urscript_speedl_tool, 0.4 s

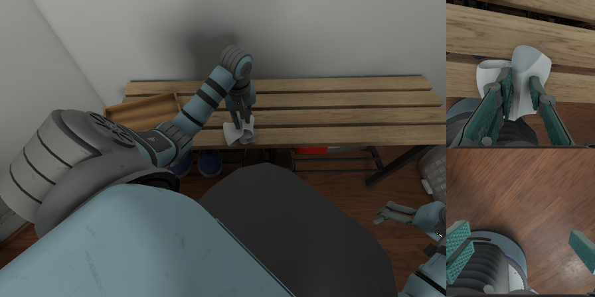R 445 589 90, 0 100 0, 72 0 -69, 120. L 56 570 438, 13 99 5, 98 -13 17, 23. Camera 1079, -1 86 50, 100 1 0

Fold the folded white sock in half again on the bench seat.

speedl(in_tool([0.000, 0.000, 0.000, 0.00, 0.00, 0.00]), a=5) # right
rq_move(0) # right
speedl(in_tool([0.002, 0.041, -0.017, -0.05, 0.01, 0.01]), a=5) # left
rq_move(158) # left
